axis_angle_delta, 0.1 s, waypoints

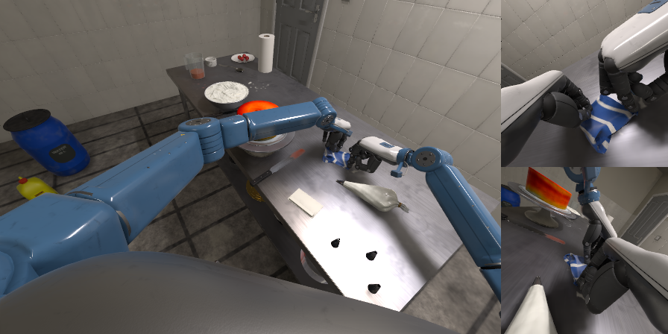R 797 -263 25, 17 32 -93, 75 57 33, 0, tips 30 62 114, 26 58 173, 9 62 106, -14 57 94, -31 55 84. L 883 -203 22, 0 -13 -99, -82 57 -7, 0, tips 22 -64 175, 32 -75 178, 6 -68 176, -17 -69 172, -39 -73 155. Camera 135 15 654, 65 16 -75, 23 -97 0

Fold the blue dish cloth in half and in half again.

right position: 0.3 -0.9 3.0; rotation: -0.12 -0.79 -0.60 0.1; thumb: 0.0 0.0 0.0; index: 0.0 -0.2 -0.1; middle: 0.0 0.0 0.0; ring: -0.1 -0.1 0.0; little: 0.0 0.0 0.0
left position: 0.1 0.3 -0.5; rotation: 0.00 1.00 0.02 0.2; thumb: 0.4 -3.3 -1.6; index: -0.4 2.0 -0.9; middle: 0.1 0.8 -0.4; ring: 0.0 -0.1 0.1; little: 0.0 0.0 0.0
